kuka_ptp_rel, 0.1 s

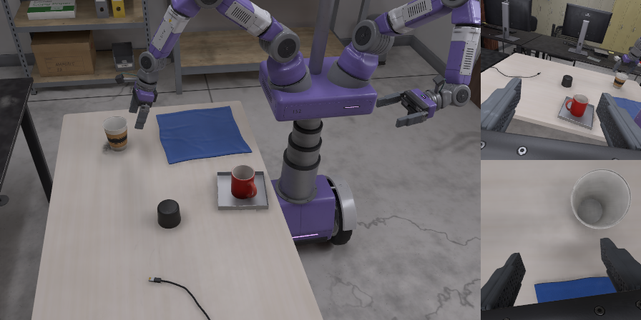R joints 77 26 -15 105 -134 -13 -51, 56 -680 170, 7 -34 -94, -98 -18 -1, 94. L joints 17 31 -2 121 69 73 27, 410 70 369, 14 -99 -10, -99 -14 1, 94. Torso joints 256. Camera 1356 -605 1084, -73 18 -66, 20 98 5

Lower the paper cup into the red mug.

R: PTP_REL {A1 -1.20, A2 2.67, A3 -3.86, A4 -4.48, A5 -0.56, A6 -2.98, A7 4.52}
